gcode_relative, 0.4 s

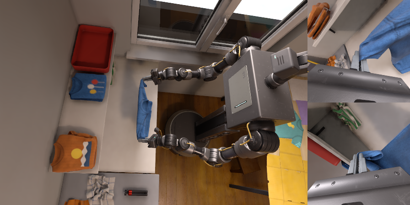R 612 -211 248, 87 7 -48, -45 51 -73, 4. L 604 240 247, 87 -3 -49, -42 -54 -72, 3. Base. Camera 677 399 1434, -12 -34 -93, -99 -6 14

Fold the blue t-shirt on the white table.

T1 G91 G1 X44.0 Y1.2 Z-39.2 A7.9 B2.5 C-4.8 S6.1
T2 G91 G1 X42.9 Y0.6 Z-39.3 A1.5 B0.8 C-0.7 S0.7
